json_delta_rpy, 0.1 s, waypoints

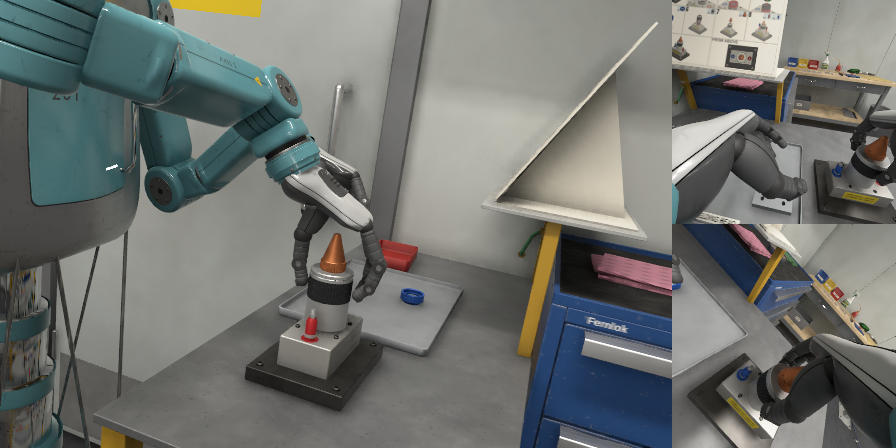R 520 -59 116, 0 0 -100, 100 2 0, 56, tips 15 11 124, 24 83 125, 6 83 126. L 475 106 151, 26 -67 -69, -93 -36 0, 35, tips 15 -12 124, 15 -81 125, 6 -43 74. Base. Camera 662 -709 347, -21 95 -23, 96 25 14

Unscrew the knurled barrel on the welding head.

{"right": {"position": {"x": -0.2, "y": -0.2, "z": -0.6}, "rotation": {"roll": -0.2, "pitch": 0.1, "yaw": -15.8}, "thumb": {"thumb_x": -0.7, "thumb_y": -1.6, "thumb_z": 0.0}, "index": {"index_x": 0.0, "index_y": -0.2, "index_z": 0.0}, "middle": {"middle_x": 0.0, "middle_y": 0.3, "middle_z": 0.0}}, "left": {"position": {"x": 0.1, "y": 0.5, "z": 0.1}, "rotation": {"roll": -0.3, "pitch": -0.1, "yaw": 0.0}, "thumb": {"thumb_x": 0.1, "thumb_y": 0.4, "thumb_z": -0.4}, "index": {"index_x": 0.1, "index_y": -0.6, "index_z": -0.2}, "middle": {"middle_x": 0.0, "middle_y": -0.7, "middle_z": 0.0}}, "base": {"forward": 0.1, "left": 0.2, "turn_left": 0.0}}
